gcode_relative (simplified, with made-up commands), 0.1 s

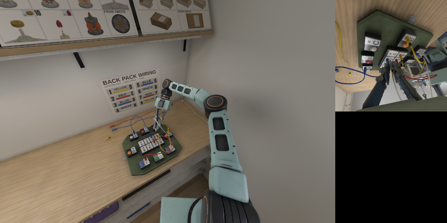R 489 230 114, -62 26 -74, -39 -92 0, 11. Head 2 42. Camera 3 138 683, 74 3 -67, 4 -100 0

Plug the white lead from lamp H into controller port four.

G91 G1 X-1.1 Y-0.5 Z-7.2 A-0.3 B0.3 C-0.3 S0.2
